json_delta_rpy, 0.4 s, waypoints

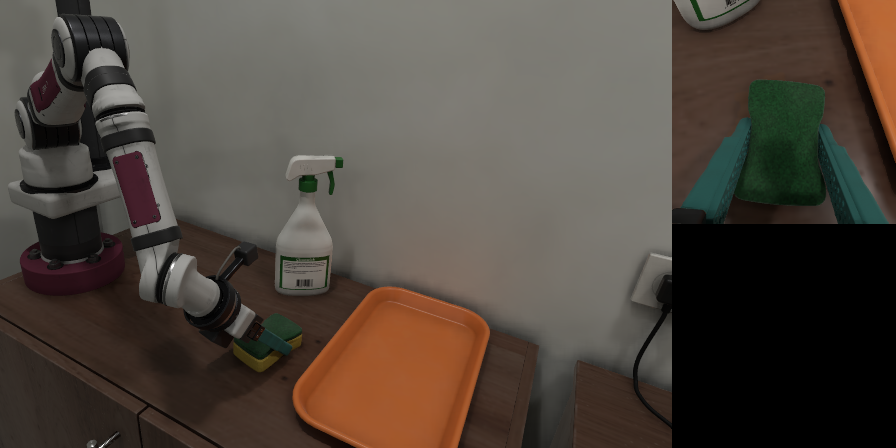R 439 24 20, 12 66 -74, 98 -19 0, 53. Camera 765 -445 487, -40 82 -42, 88 47 8

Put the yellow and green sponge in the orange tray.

{"arm": {"position": {"x": 10.5, "y": 56.8, "z": -0.2}, "rotation": {"roll": 0.1, "pitch": -0.1, "yaw": -0.1}, "grip": 0.64}}
